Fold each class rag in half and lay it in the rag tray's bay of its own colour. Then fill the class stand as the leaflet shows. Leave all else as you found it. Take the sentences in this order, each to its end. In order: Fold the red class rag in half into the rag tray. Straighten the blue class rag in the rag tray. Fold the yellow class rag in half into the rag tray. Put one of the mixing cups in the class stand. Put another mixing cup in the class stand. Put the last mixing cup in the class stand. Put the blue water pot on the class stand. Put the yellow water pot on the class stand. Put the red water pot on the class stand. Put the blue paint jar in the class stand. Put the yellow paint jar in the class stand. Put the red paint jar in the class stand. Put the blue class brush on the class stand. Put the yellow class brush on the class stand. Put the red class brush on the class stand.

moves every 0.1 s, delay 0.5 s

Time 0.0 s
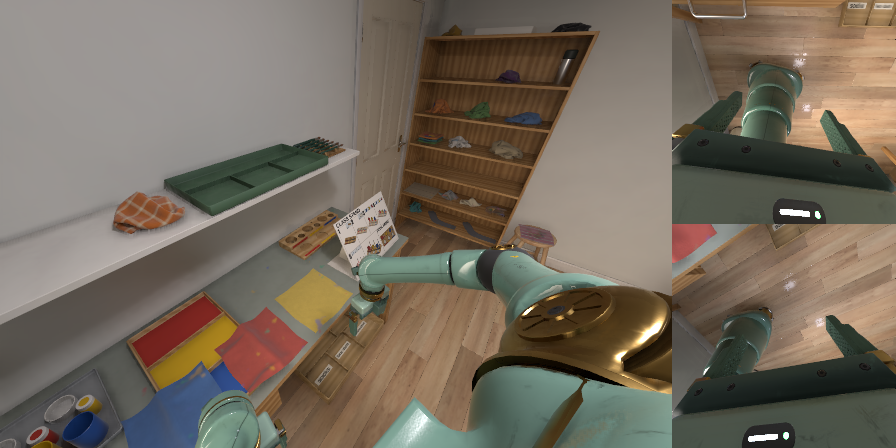C535 R525673366500600501577499564110e576582330 L461670283500600500577500563110e447621212 E460534

hold
E509502
E532508
E565516
E598525
E624531
E636535
E635534
E619530
E591523
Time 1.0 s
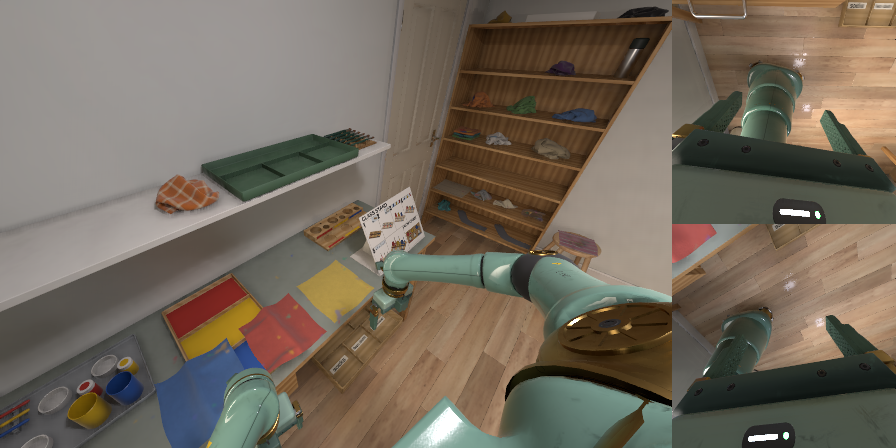C537 R547672360500600501586500550110e592581316 L470669289500600500587500550110e445620221 E470537

E555514
hold
hold
hold
hold
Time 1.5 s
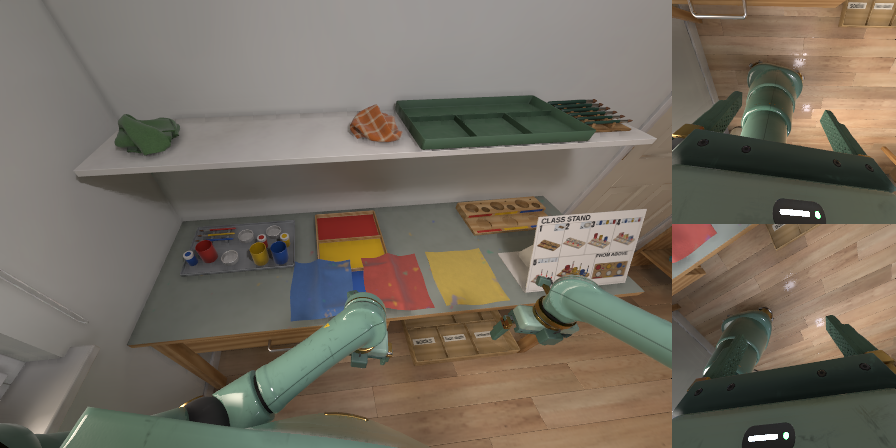C547 R621668301501600500599500484110e627577239 L516666295500600500599500483110e454616259 E509547

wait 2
R498500500500499500500 L500500500500501500500
R497500500500498500500 L500500500500502500500
R495501500500496500500 L500501501500504500500
R492501501500494500495 L500502502500506500495
R489502502500492500500 L500502503500508500500
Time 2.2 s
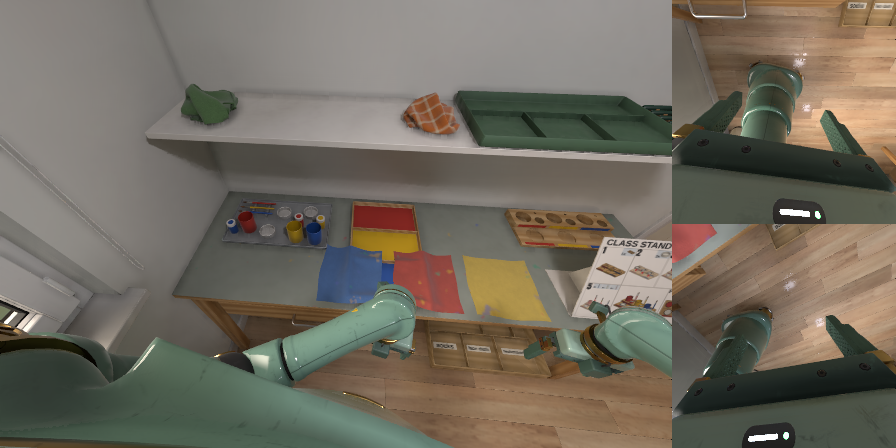C549 R629667285501600500596500470110e627577222 L525665293500600500595500470110e458615266 E517549

R488502502500490500495 L500502503500510500496
R485502502500488500500 L500503503500511500500
R483502502500487500495 L501503504500513500495
R482503503500486500500 L501504504500514500500
R480504503500485500495 L501504504500515500495
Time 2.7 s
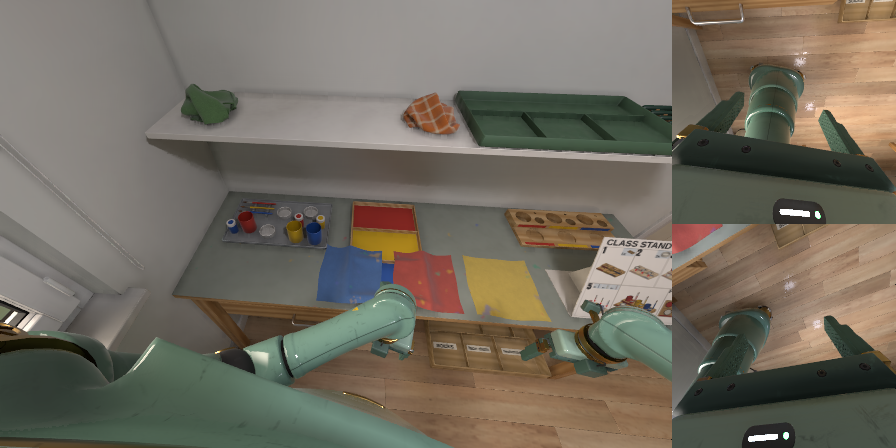C549 R626668285500600500597500478105e627577222 L525666294500600500593500463105e458615267 E517549

R479504503500484500500 L501504505500516500500
R478503503500483500495 L501505506500517500495
R477503504500482500500 L502505506500518500500
R477504504500482500494 L502505505500518499494
R476505503500482500500 L501505505500519499500
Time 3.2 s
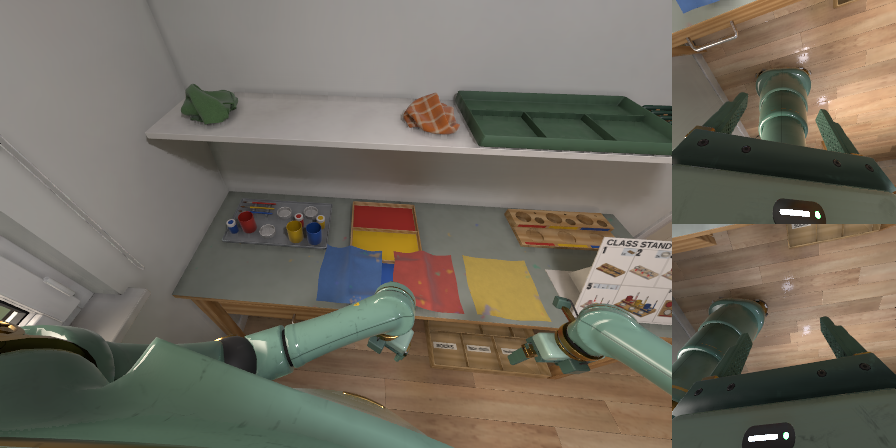C549 R618670287500600500600500502091e626579223 L526668296500600500581500442091e458614272 E517549

R476504503500481500495 L501505506500519500494
R475504504500481500500 L501505506500519500500
R475504504500481500494 L501505505500519500495
R475504504500481500500 L501505505500518500500
R476504503500481500495 L501505506500518500495
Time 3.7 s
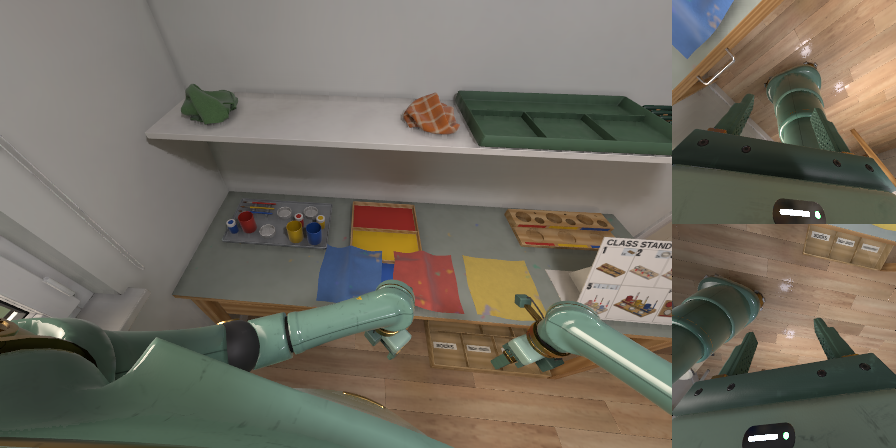C549 R606672288500600500594500534080e623583226 L527670299500600500558500418080e458612277 E517549

R477504503500482500500 L502505505500518500500
R478504504500483500496 L502504505500517500495
R479504503500484500500 L501504505500516500500
R480504503500485500496 L501504505500516500497
R481503502500485500500 L501504504500515500500
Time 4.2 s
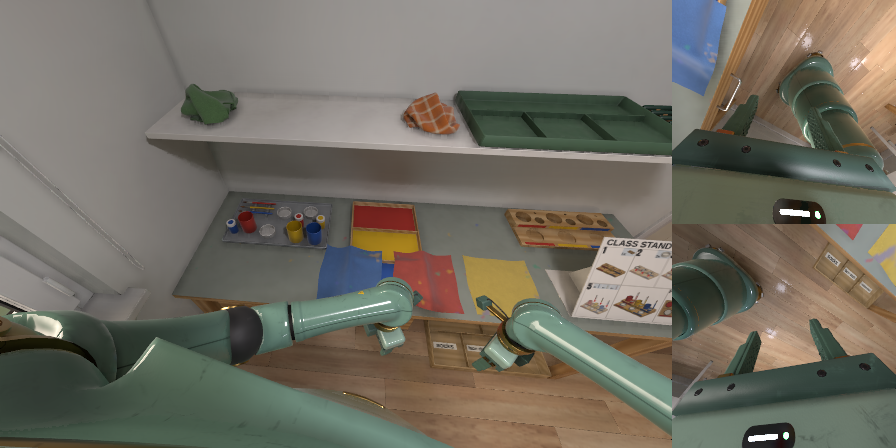C549 R592674291500600500575499566064e619587231 L528673302500600500525500403064e458609283 E517549

R483503502500486500497 L501503503500513500497
R485502502500488500500 L501503504500511499500
R487502502500490500500 L501502504500510499500
R489502502500492500500 L500502502500509500500
R492501501500494500497 L500502501500507500497
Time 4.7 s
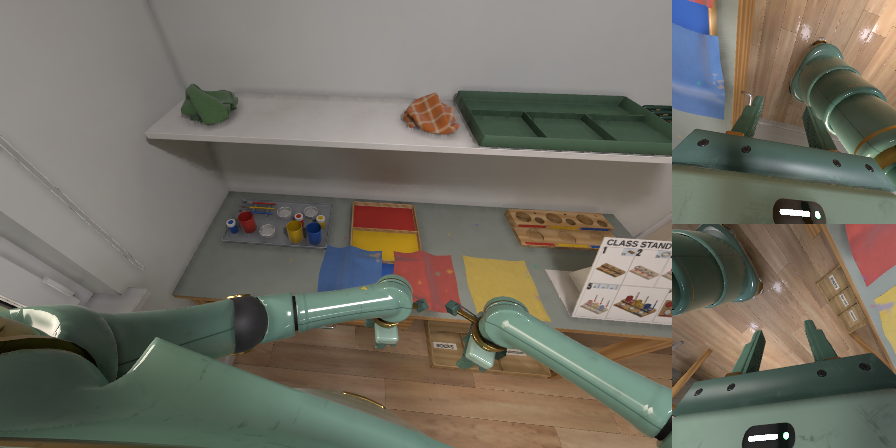C549 R581677292500600500551500586056e614591236 L529676305499600500493500400056e460607287 E517549

R494500501500495500500 L500501501500504500500
R496500501 L500500501500503500500
R498500500500499500500
L500500500
hold
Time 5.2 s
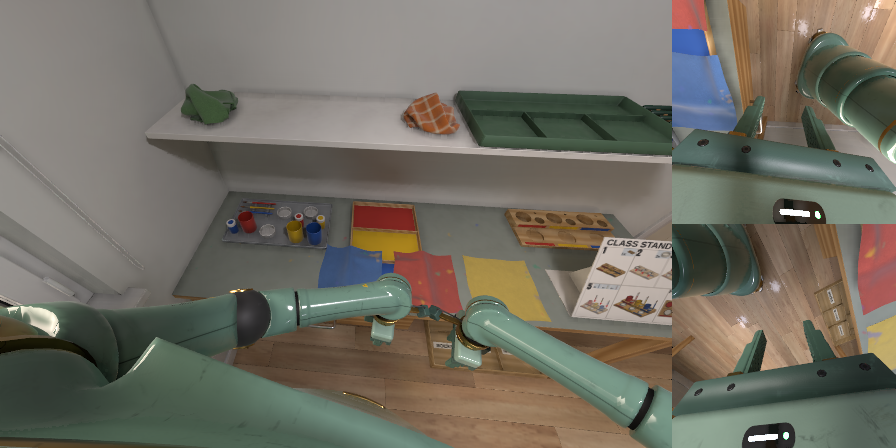C549 R574678293500600500533500594050e611593239 L529678306500600500473500404050e461606288 E517549

hold
hold
hold
hold
Re503502500 Le498503504
Re505503500 L500499500e497506504
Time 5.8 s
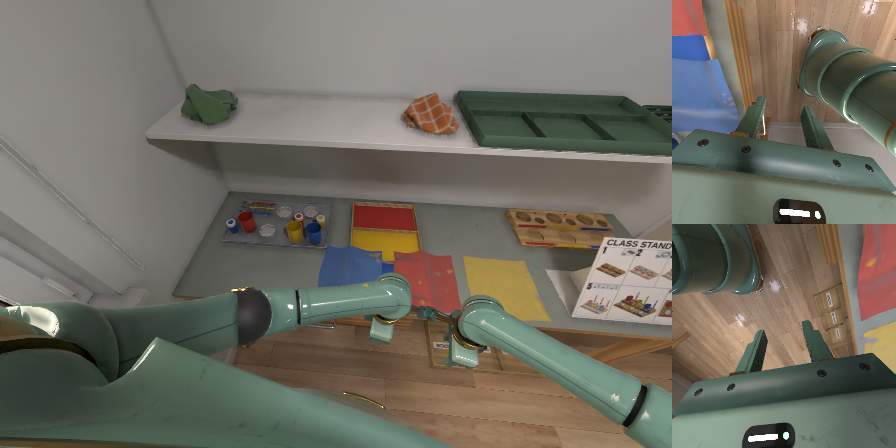C549 R572678294500600500530500596050e610593240 L529678307500600500470500405050e461605289 E517549

Re505505500 Le497508503
Re504505500 Le498509502
R500499500e505506500 L500499499e498511502
Re506507499 Le497512503
R500499500e506509499 Le497513503
R499499500e506509500 Le498514503
Re507510500 Le498515504
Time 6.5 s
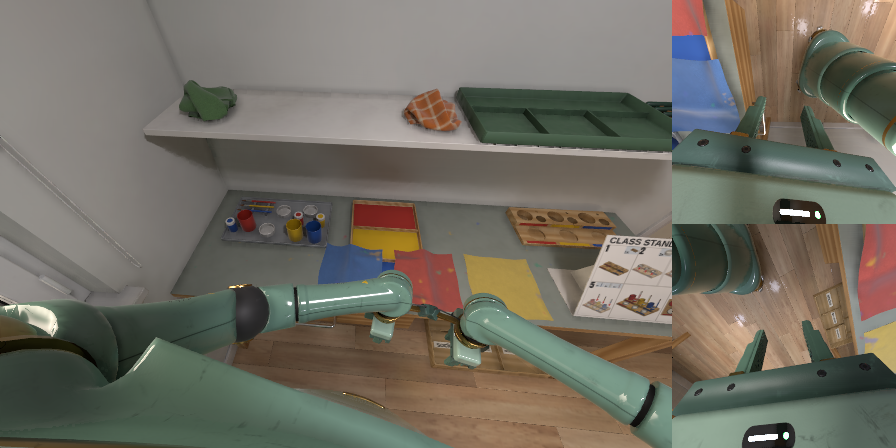C549 R572675294500600500530500596050e611591240 L529675307500600500470500405050e460604290 E517549

R500499500500500500500e507511501 Le498517504
Re507511501 Le499518505
Re507512501 Le499518505
Re507512502 Le500518505
Re507512502 Le500518506
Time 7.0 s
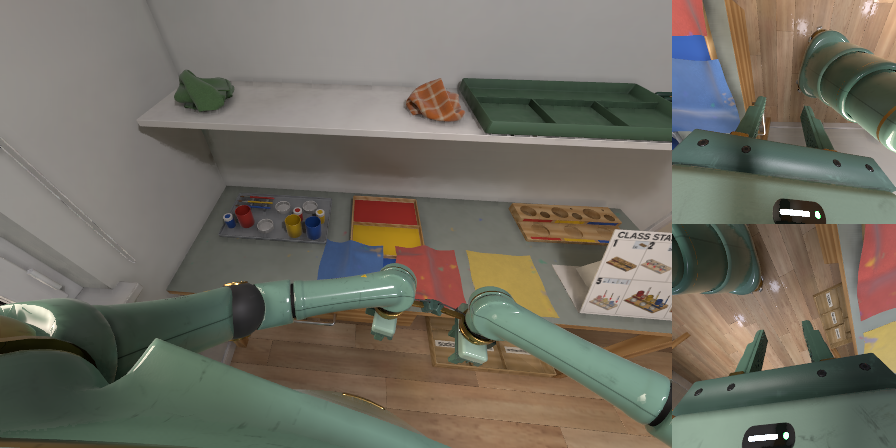C549 R572666293500600500530500596050e615588240 L529666306500600500470500405050e458604292 E517549

Re507512503 Le501517507
Re506512503 Le501517507
Re506512503 Le502517507
Re506512503 Le502516508
Re506511504 Le502515509
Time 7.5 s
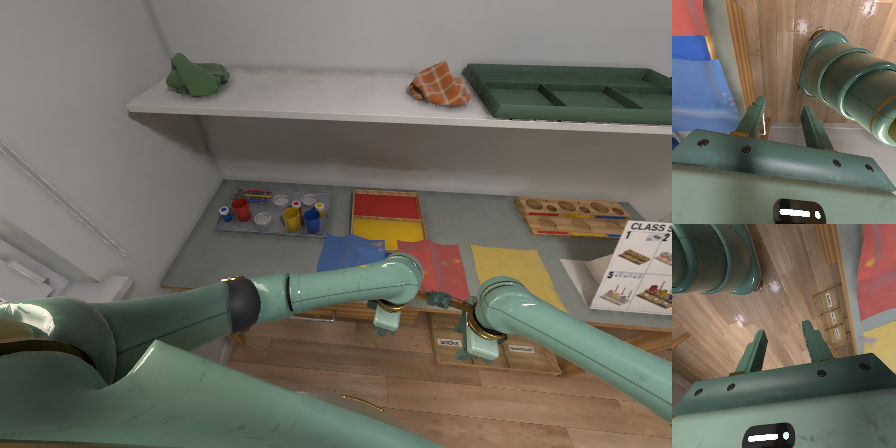C549 R572656293500600501530499596050e618584239 L529656306500600500470500405050e457602293 E517549

Re506511504 Le502514510
Re506511504 Le503514511
Re506511504 Le503513512
Re505511505 Le503511514
Re505511505 Le503509515
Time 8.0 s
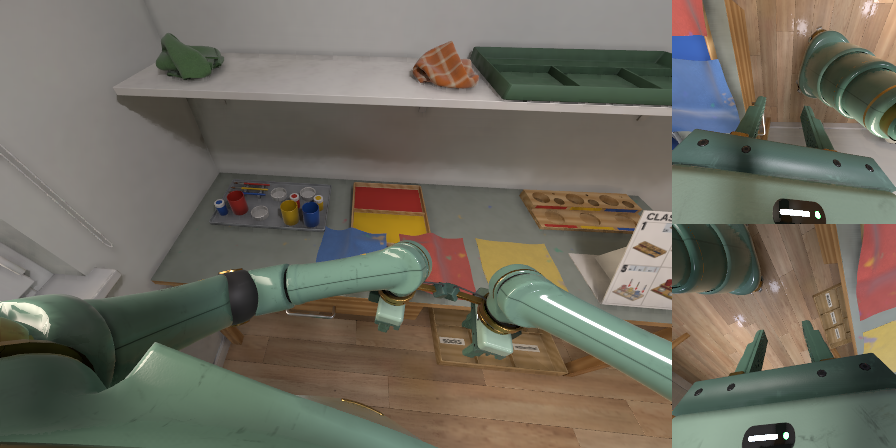C549 R571645291500600501530499596050e621579239 L528645304500600500470500405050e457600296 E517549

Re505510505 Le503508516
Re505510505 Le503506517
Re505510506 Le503505517
R500501500e505510506 Le503504517
Re505509506 Le503504517
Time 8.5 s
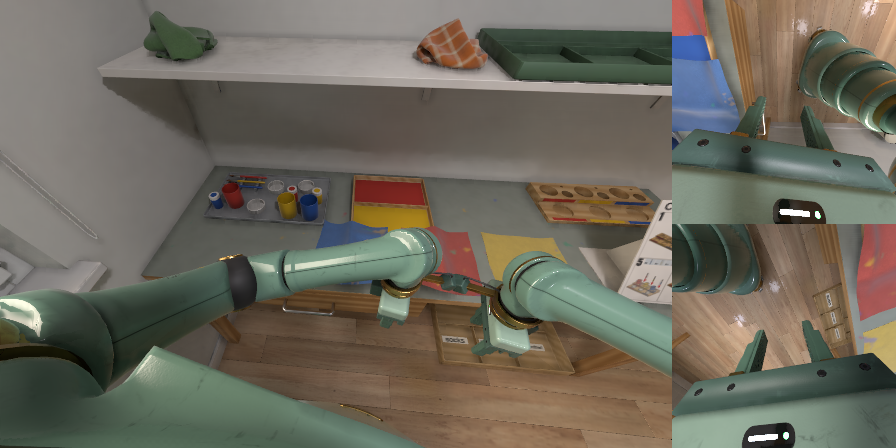C549 R571633289500600501530499596050e623573240 L528633302500600500470500405050e457596300 E517549

Re505509506 Le503503516
Re504507505 Le503502514
Re503505504 Le502501510
Re502505503 Le502501508
Re502504503 L500501499e502501507
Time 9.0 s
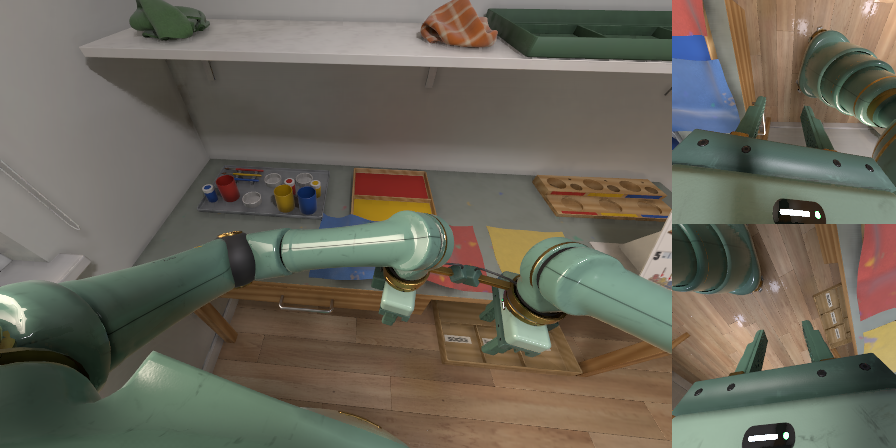C549 R570621287500600501529499596050e626568241 L527621300500600501470501405050e458588308 E517549

Le501502505
hold
Re501502501 Le500501502
hold
hold
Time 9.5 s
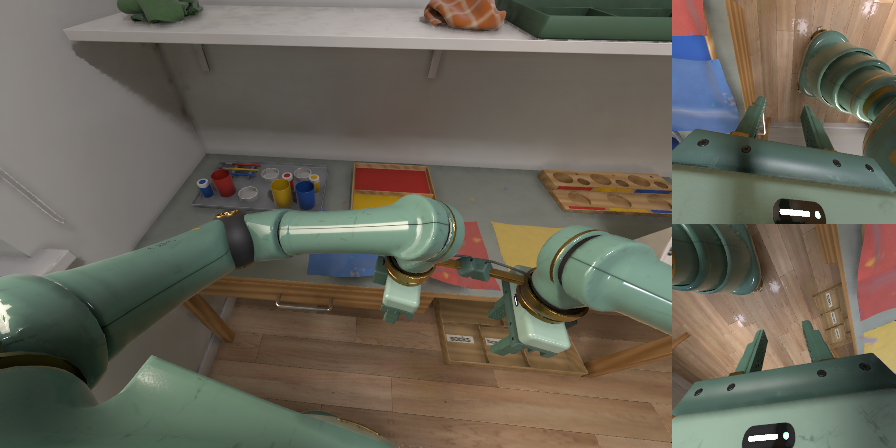C549 R570615285500600501529499596050e627564241 L526615298500600500470500405050e459582311 E517549

hold
hold
hold
B502499501
B504498502
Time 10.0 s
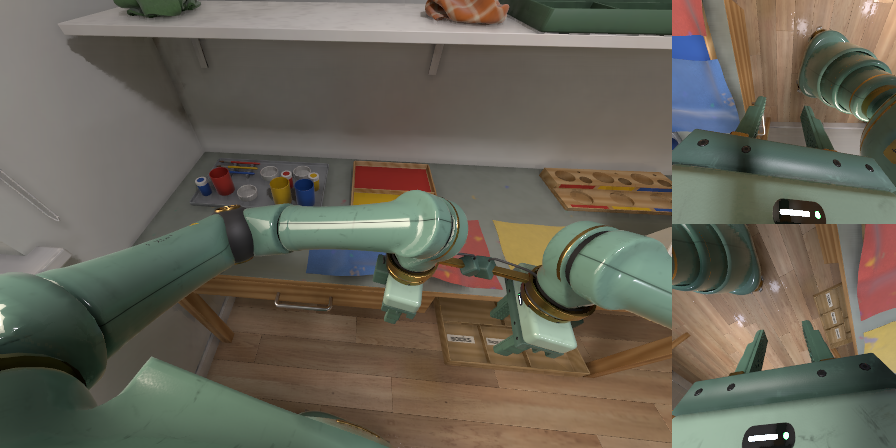C549 R569613284500600501530499596050e627563241 L526613297500600500470500405050e459580312 E517549

R500501500 B507496503
B509495504
B512494505
B514492506
B516491507
L500500500 B519490507
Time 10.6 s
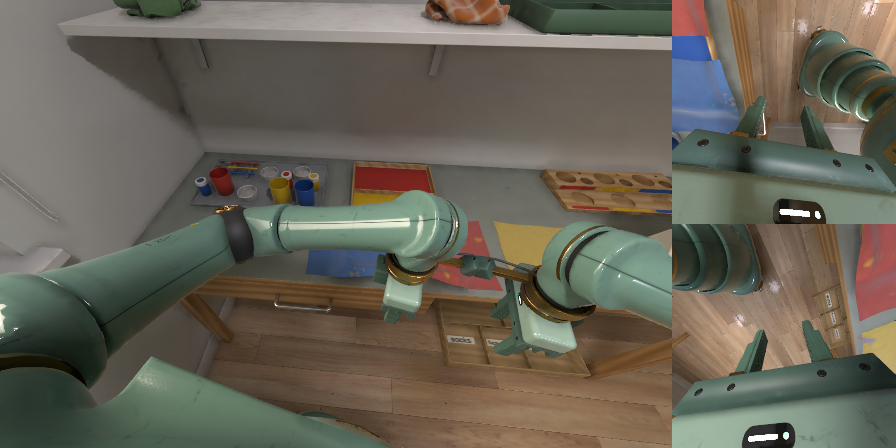C549 R569613284500600501530499596050e627563241 L526613297500600500470500405050e459581313 E517549

B521489508
B522488510
B524487510
B526487510
B527486511
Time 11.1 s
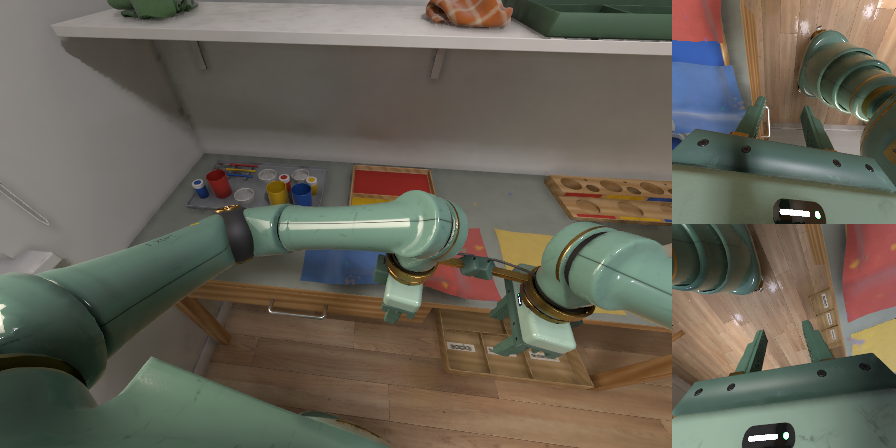C549 R569613284500600500530500596050e626563240 L526613297500600500470500405050e459580312 E517549

B528485512
B529485512
B530484512
B530484513
B530484513
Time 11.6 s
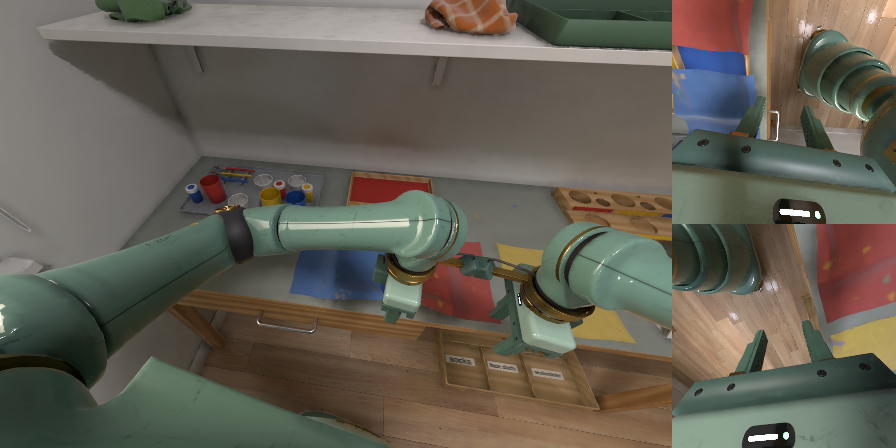C549 R569613284500600500530500596050e626563240 L526613297500600500470500405050e458581312 E517549

B530484512
B529485512
B529485512
B528485512
B527486511
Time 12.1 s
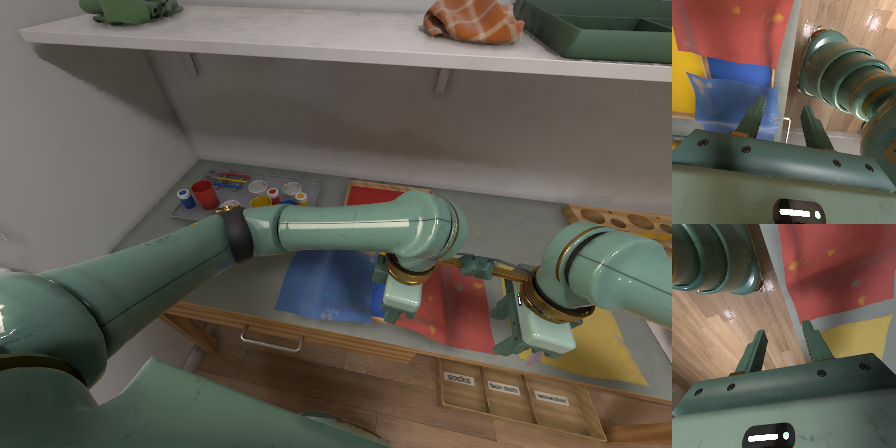C549 R569613284500600500530500596050e626563239 L526613297500600500470500405050e458580311 E517549

B526486511
B525487510
B523488509
B521489509
B519490508
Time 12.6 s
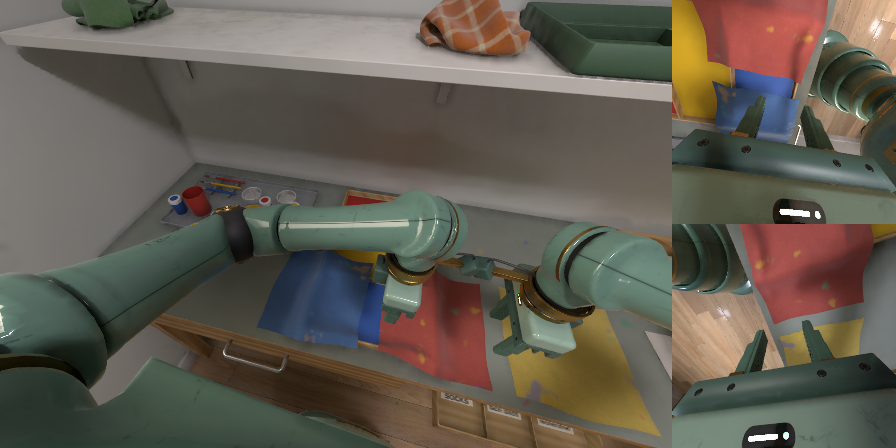C549 R569613284500600500530500596050e627563241 L526613297500600500470500405050e459581312 E517549

B517491507
B514492506
B512493505
B510495504
B507496503
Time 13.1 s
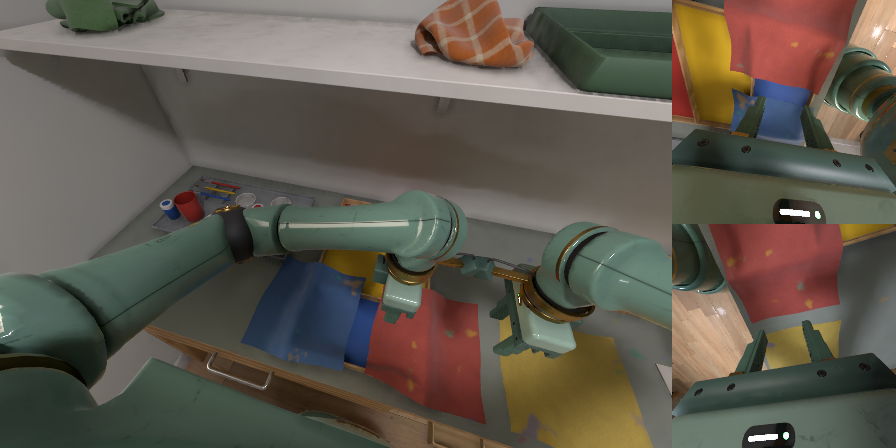C549 R569613284500600500530500596050e626563240 L526613297500600500470500405050e458580312 E517549

B504498502
hold
hold
hold
hold
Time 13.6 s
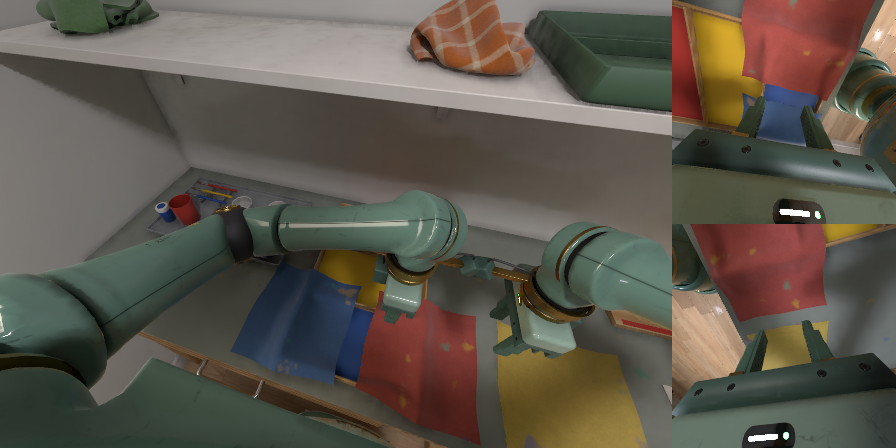C549 R569613284500600500530500596050e626563241 L526613297500600500470500405050e459580312 E517549

R500507499 L500507499e499502499
R499515498500500500497 L500515498500500500497e497506497
R498526496500500500507 L501525497500500500507
R498535495 L501534496
R498543494 L501542495
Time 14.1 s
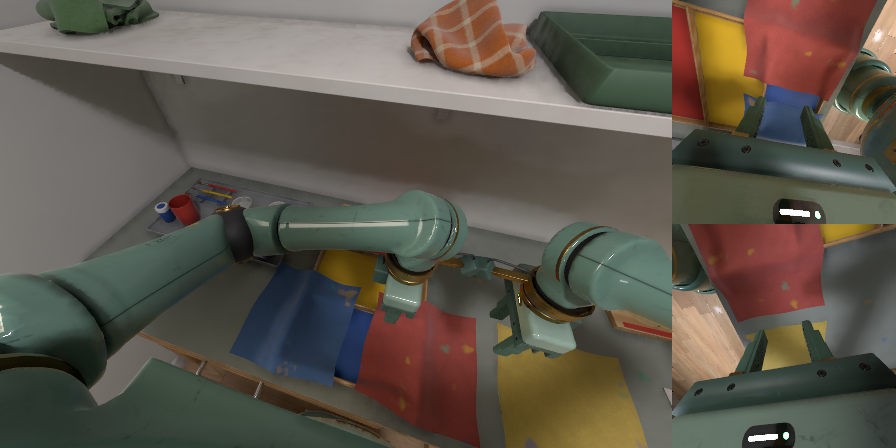C549 R569613284500600500530500596050e627563241 L526613297500600500470500405050e459581313 E517549

R498546494501500500496 L501545495500500500496e495536469
R498546494 L502544495e496533468
R498543494 L502542495
R498536495 L501534497501500499500
R499527497 L500526498
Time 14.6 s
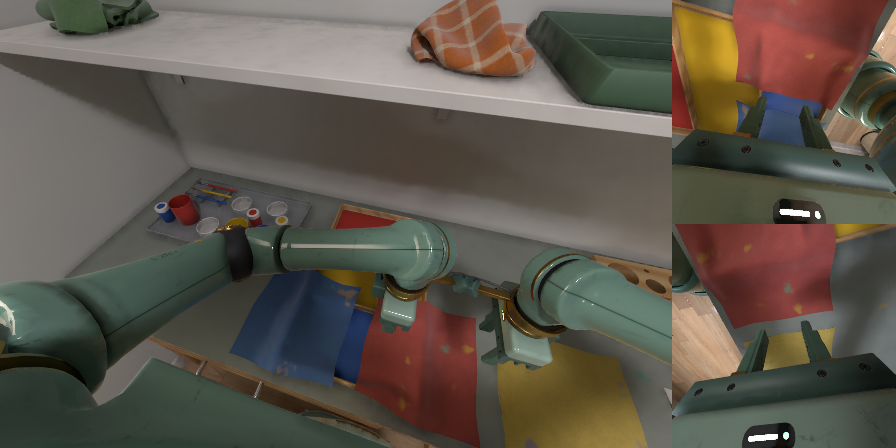C549 R569629283500600500530500596047e625572237 L527628296499600500470500405047e457591305 E517549

R499517499 L500518499
R499511500 L500511500500500500503
R500508500 L500507500
R501506499 L500507500
R500505499 L500506500501500499496
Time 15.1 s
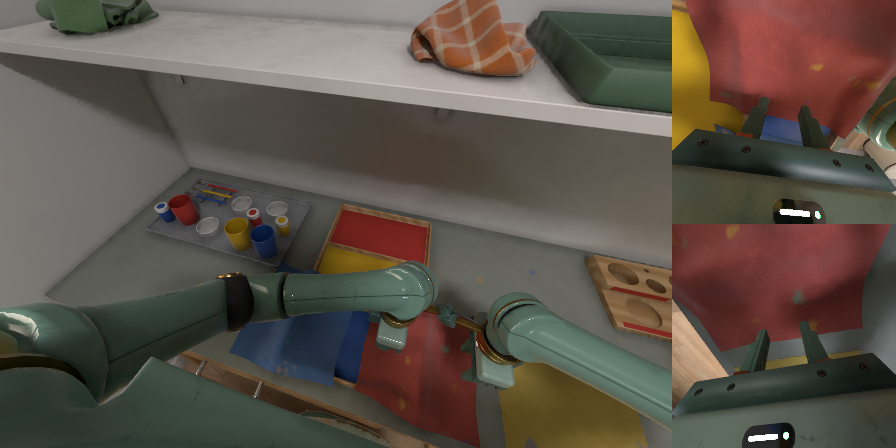C549 R568649280500600500529500596043e621581233 L527647294499600499470499405043e456602294 E517549

R500505499 L500504500
R500503500 L499503500500500500495
R500503500499500501497 L499504500
hold
R500504500500501500500
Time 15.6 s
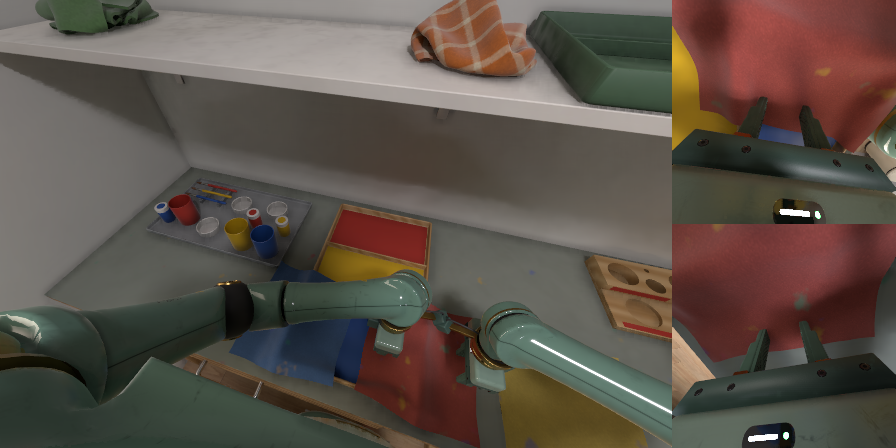C549 R568655280500600501530499596043e620584232 L528654294499600500470499405046e456604291 E517549

R500504500500501500509
R500503500500500500500 L499504500500500500504
hold
L499504500500500501496
hold
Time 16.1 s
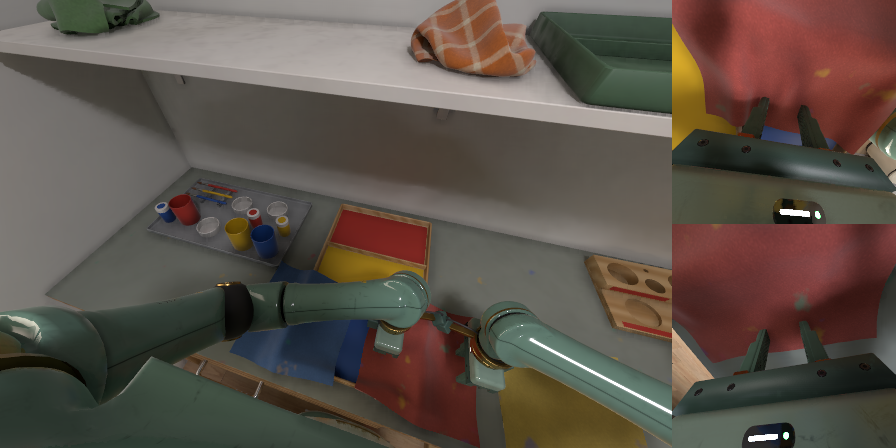C549 R568655280499600500529500596043e620585232 L528654294500600500470500405041e456604291 E517549

L499504500500500500500
hold
hold
hold
R500503499500500500494 L499503500500500500494
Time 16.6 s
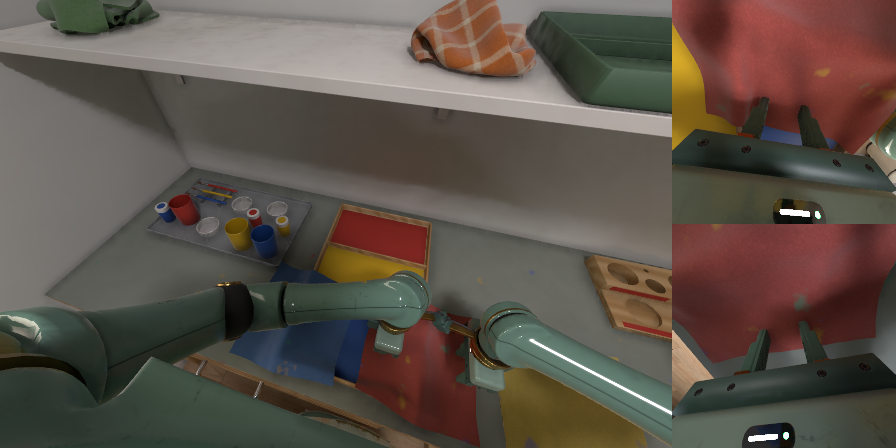C549 R568655280500600501530500596042e620585232 L528654294500600500470500405041e456604291 E517549

R500502499500500500490 L499502500500500500490
hold
R500502500
R500502500500500500492 L500502500500500501492
hold
hold
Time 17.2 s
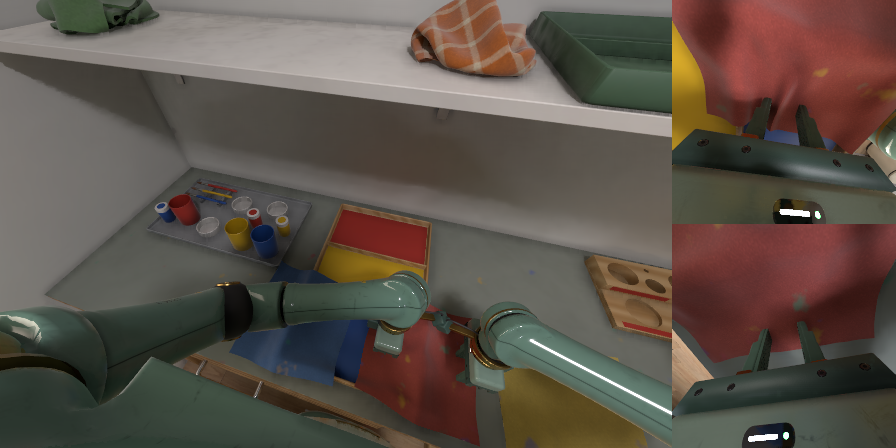C549 R568655280500600501529500596032e620585232 L528654294500600500470500405031e455604291 E517549

R500502500500501500494 L499502500500500500495
hold
R500502500500500500500
R500502500500500500493 L499502500500500500493
hold
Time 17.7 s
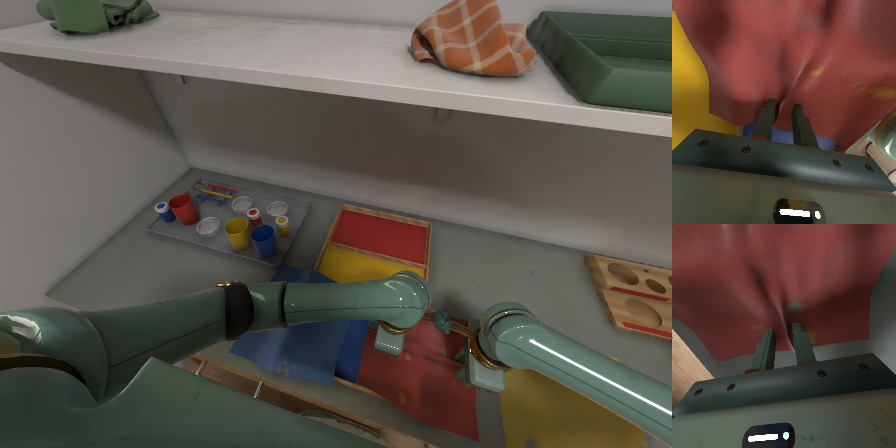C549 R568655280500600501529500596024e620585232 L528654294500600500469500405024e456604291 E517549

hold
R500502499500500500496 L499502500500500500496
hold
R500502499
R500502499500500500497 L499502500500500501497
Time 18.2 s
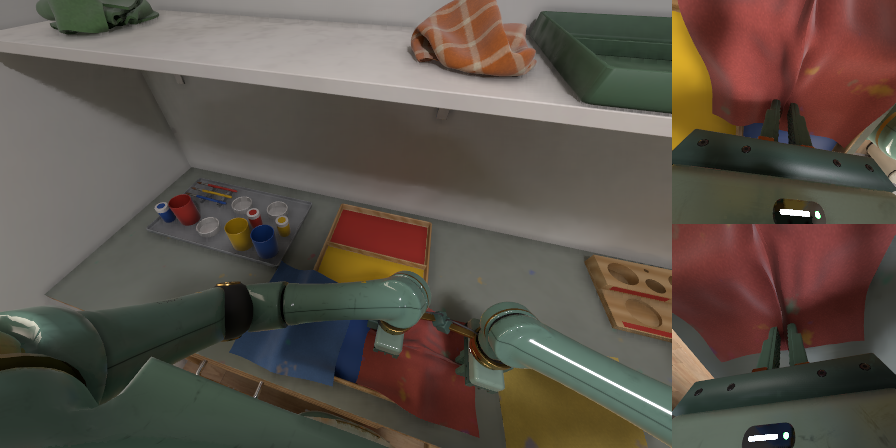C549 R568655280500600501530500595012e619585232 L528654294500600500469500405012e455604291 E517549

hold
R500502499499500500505 L500502500500500500505
R500502499499500500495 L499502500500500500495
L499502500
hold
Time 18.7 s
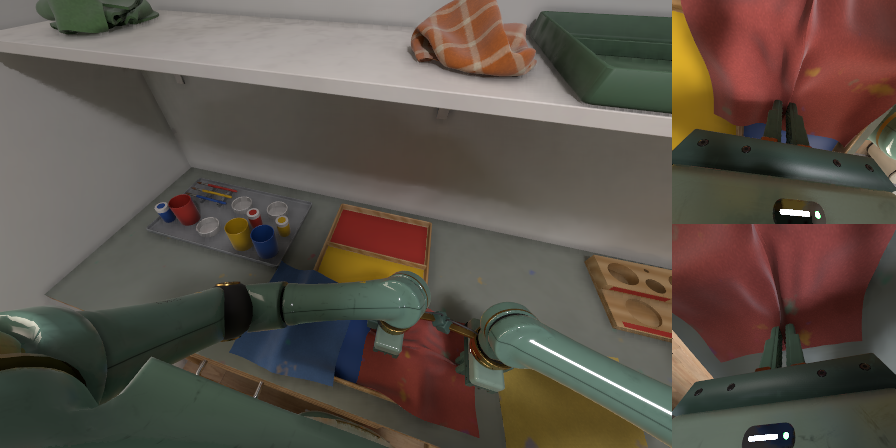C549 R568655280500600501530499595003e619585232 L528654294500600500469500405002e455604291 E517549

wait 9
R500496499 L499497500
R500490499 L499491500
R500481499 L500483500
R500475499 L499477499
R500472500 L499474499
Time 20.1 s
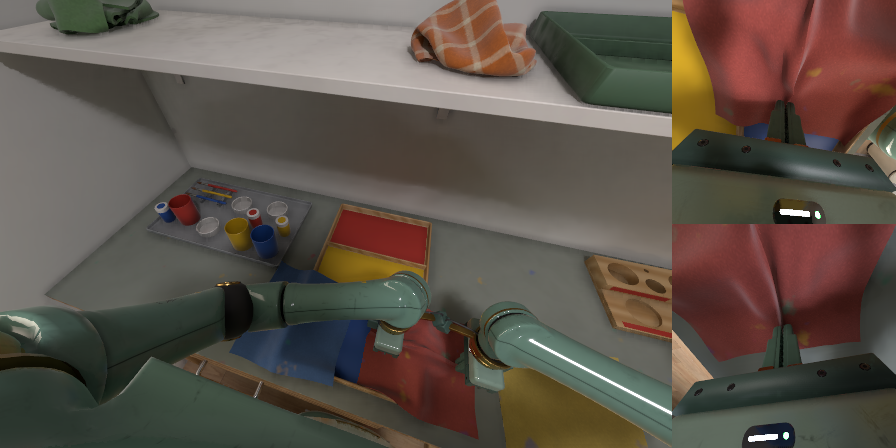C549 R568655280500600501530499596002e619585232 L528654294500600500469500405002e456604291 E517549

R500471501500500500500 L499472501e504491510
R500470502 L500471502
R500470503501500500500 L501470502501500500500
R501468505502500499500 L501468504503500500500
R502466507503500499500 L501466506503500499500
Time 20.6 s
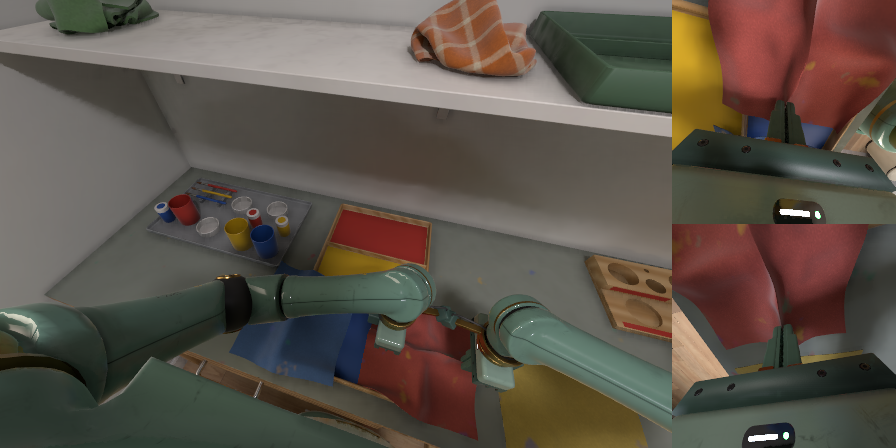C549 R568645280500600501530499595002e622580233 L527644294500600501469501405002e456601295 E517549

R503467508504500499500 L500467506503500499500e503468527
R503471508504500499500 L500470506503500499500
R502478506503500499500 L501477505503500500500
R501485504 L501485503502500500500
R501492502501500499500 L500493501
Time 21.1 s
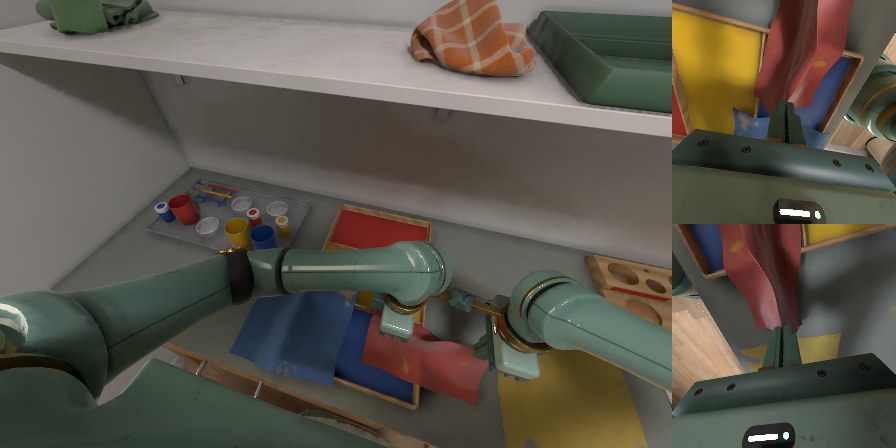C549 R568629282500600503530497595002e625574236 L528629296501600504469504405002e458595302 E517549

L500498500
hold
hold
hold
hold
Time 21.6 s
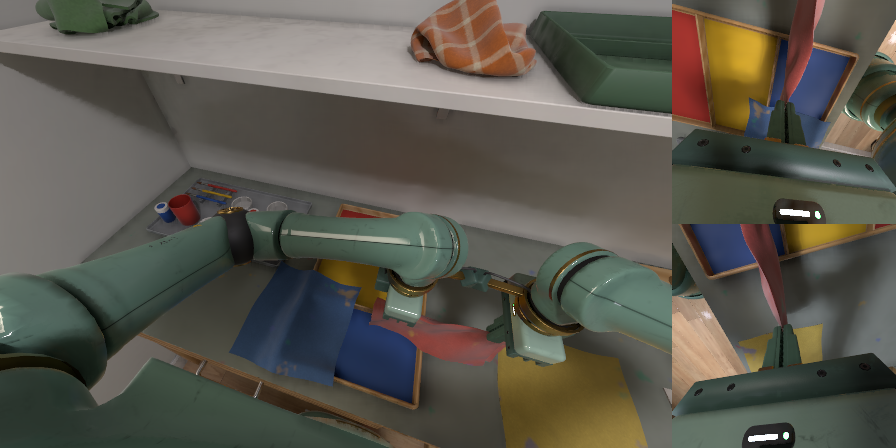C549 R569617285502600509530491595002e627566238 L528617298502600508469509405002e459581312 E517549

hold
hold
hold
R499500503 L499500503
R499500508501500500500 L499500508502500499500
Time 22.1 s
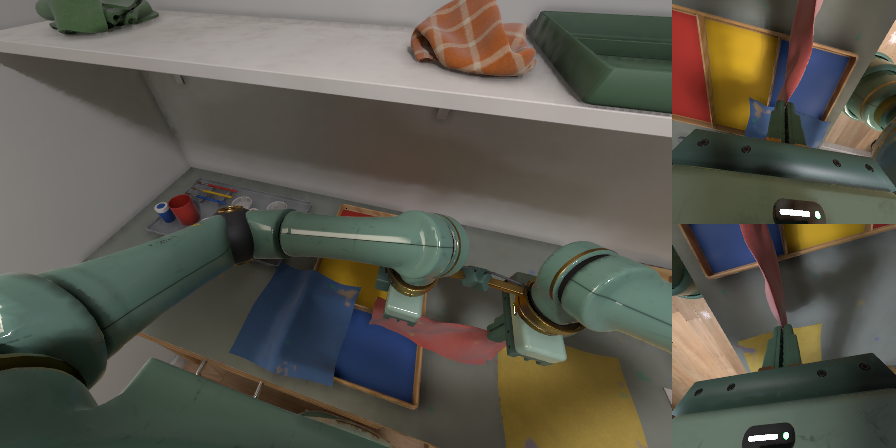C549 R569617285502600509530491595002e627566239 L528616298502600508469509405002e459581312 E517549

R499499516503500499500 L498500516503500499500
R498499523505500499500 L498500522504500499500
R497500529506500498500 L497500529505500498500e491507497
R496500534506500498500e487510517 L496500534507500498500e490510496
R496500540507500498500 L495499540508499498500e490509496
R496500544509500498500 L495499545508500497500
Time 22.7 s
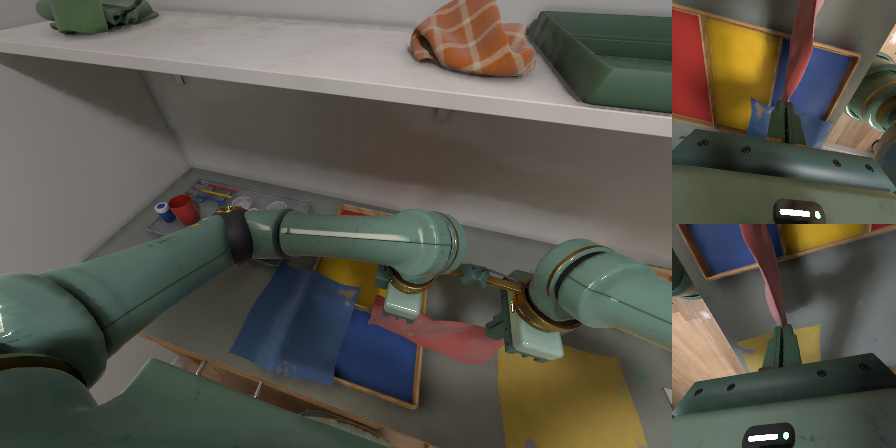C549 R569617287502600509530490595002e626566240 L528617300503600509469510405002e459581312 E517549

R495499548510500497500 L495499549509500497500
R494498550510500497500 L495499550510500497500
R494498552510500497500 L495499552511500497500
R495499554511500497500 L495499554511500496500
R495499555511500497500 L495498555511500496500
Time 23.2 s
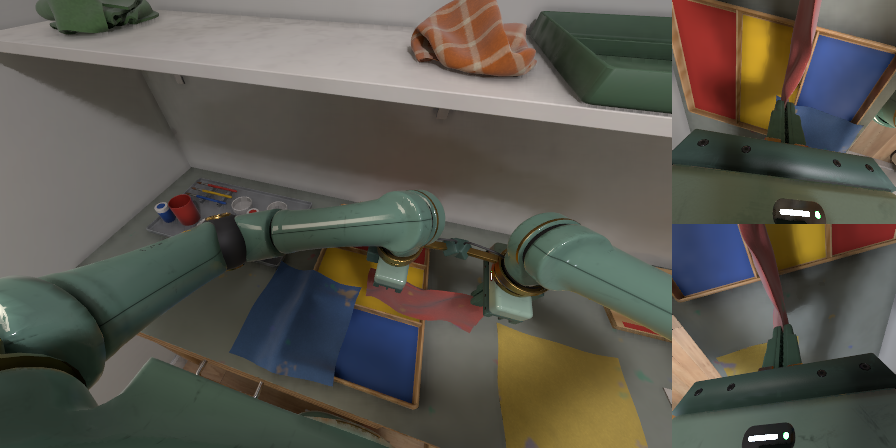C549 R568617304505598519529481594002e621570248 L526617316505598519470519407002e454584311 E517549

R494498555511500497500 L495498555511500496500
R494498554511500497500 L495498554510500497500
R495498552511500497500 L495498553510500497500
R496498549510500497500 L495498549510500496500
R496498546510500497500 L495498546510500496500
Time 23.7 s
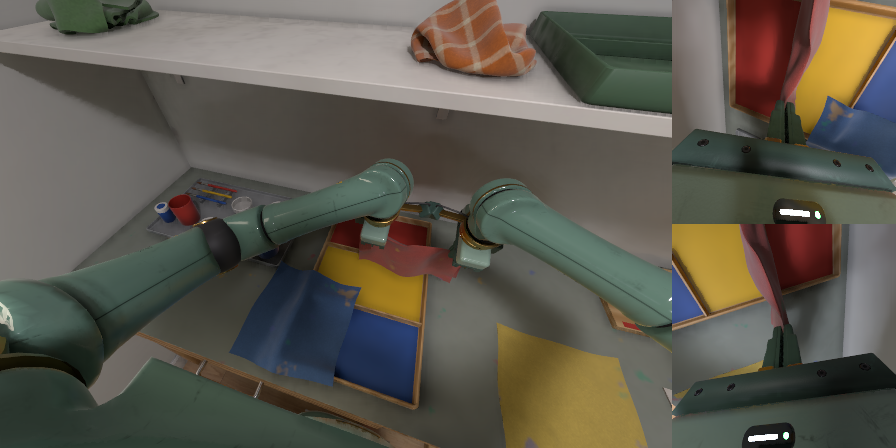C549 R565617334511593536528462588002e606574263 L523617347511593536472538412002e449585311 E517549

R495498541509499497500 L496498541509501497500
R496498537508499498500 L497498536508501498500
R497499531507500498500 L498499530506500498500
R498499524506500498500 L499499525505500498500
R499499516504500499500 L499499517504500498500
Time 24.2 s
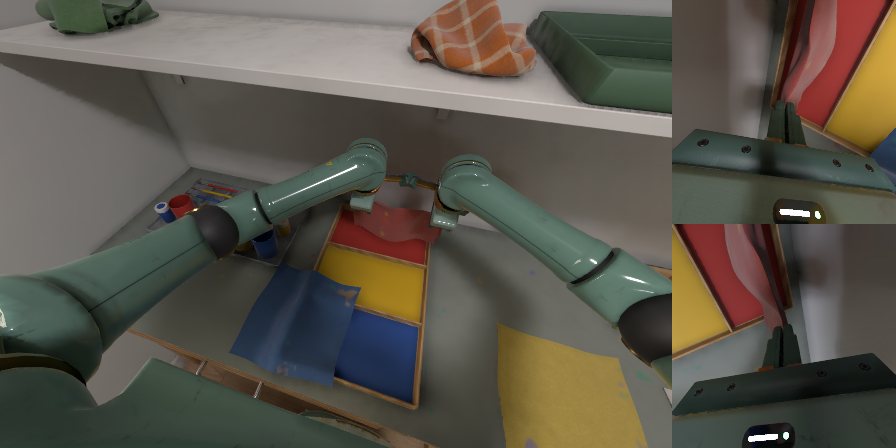C549 R562617360515585550526448581002e594573273 L521616373515585550474552419002e448581314 E517549

R499500510503500500500 L499499510503500499500
R499500505 L500499504
hold
hold
hold
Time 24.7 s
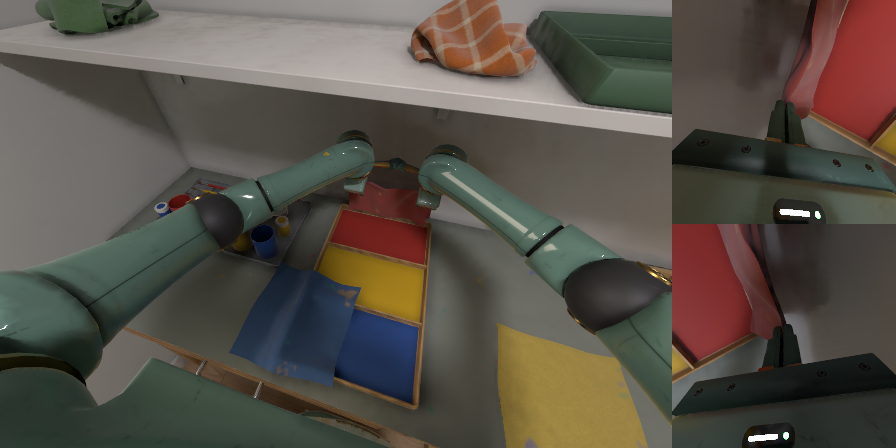C549 R561617379518578560523437574002e581570280 L519617392518578559476562425002e451577316 E517549

hold
hold
hold
hold
R500502499 L500501499
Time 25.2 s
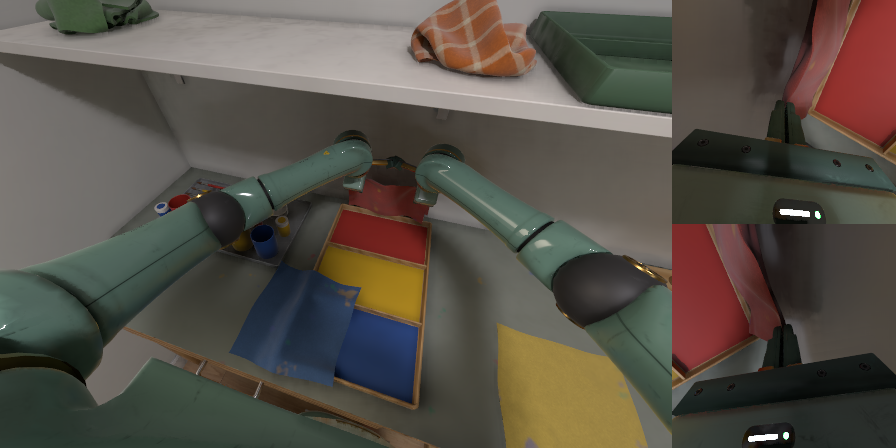C549 R560617382518576562523435573002e578569281 L519617394519577561476564427002e451576316 E517549

R499505499 L500505498
R499509498 L499509497
R499512497 L499511497
R499514497 L499514496
R499514496 L499515496
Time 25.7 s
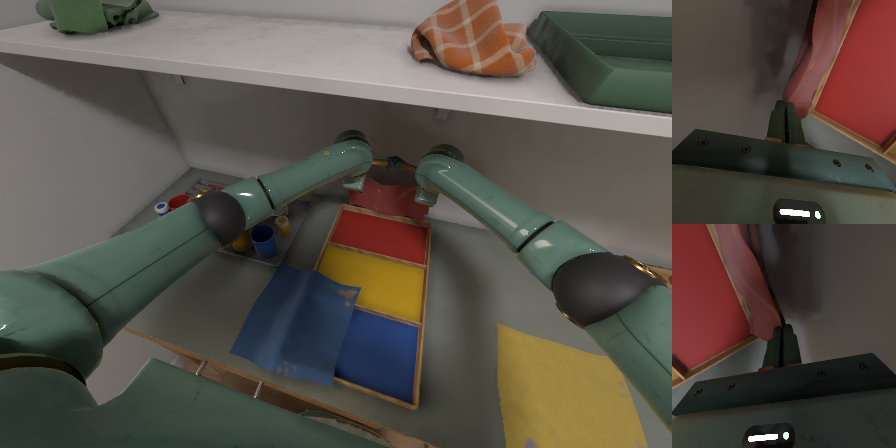C549 R560617382518576562523435573002e578570281 L519617394519577561476564427002e451576316 E517549

R499514496 L499514496
R499513495 L498513495
R497513493499500500500 L497512493
R497511490498500500500 L497511491499500500500
R496510487497500501500 L496510487497500501500
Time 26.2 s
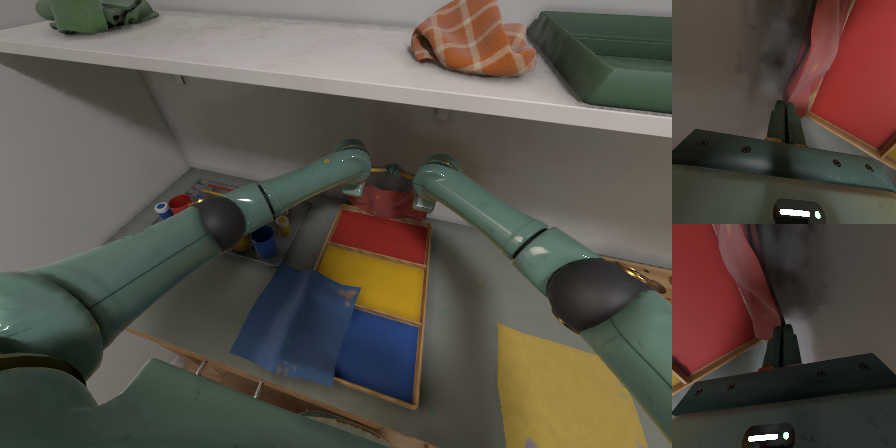C549 R560623381518576562523436573002e577572281 L519622393519577561476564427002e451579315 E517549

R495511484496500501500 L495511483495500501500
R495511482495500501500 L495511482495500501500
R494511481495500502500 L495510481495500502500
R494511482495500502500e507504495 L494510482495500502500
R495511483495500501500 L495511483495500502500
